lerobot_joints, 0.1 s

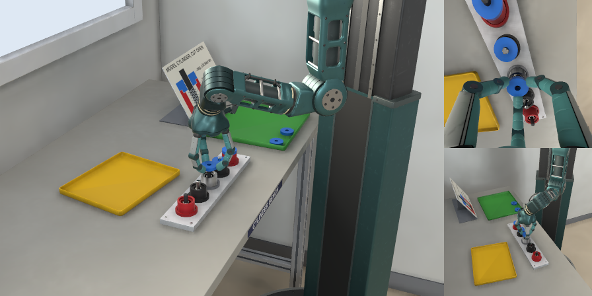R joints 18 -10 119 -41 -104 -103, 281 -141 894, 0 0 -100, 31 95 0, 32, tips 0 -26 152, 21 12 152, -20 12 152. Torso joints 781. Base. Camera 1043 892 1576, -55 -71 -45, -79 61 1
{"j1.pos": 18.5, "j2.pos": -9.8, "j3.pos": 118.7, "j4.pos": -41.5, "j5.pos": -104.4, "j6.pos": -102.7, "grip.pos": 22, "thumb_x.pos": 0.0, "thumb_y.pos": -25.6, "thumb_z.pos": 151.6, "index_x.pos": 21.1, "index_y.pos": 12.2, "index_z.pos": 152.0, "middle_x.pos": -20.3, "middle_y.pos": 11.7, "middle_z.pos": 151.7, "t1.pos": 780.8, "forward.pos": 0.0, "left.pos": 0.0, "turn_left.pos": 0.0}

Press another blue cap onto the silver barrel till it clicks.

{"j1.pos": 18.5, "j2.pos": -10.2, "j3.pos": 116.2, "j4.pos": -41.0, "j5.pos": -102.1, "j6.pos": -100.7, "grip.pos": 12, "thumb_x.pos": 0.0, "thumb_y.pos": -5.2, "thumb_z.pos": 142.6, "index_x.pos": -4.7, "index_y.pos": -3.2, "index_z.pos": 136.7, "middle_x.pos": 5.5, "middle_y.pos": -2.6, "middle_z.pos": 136.5, "t1.pos": 780.8, "forward.pos": 0.1, "left.pos": 0.0, "turn_left.pos": 0.0}
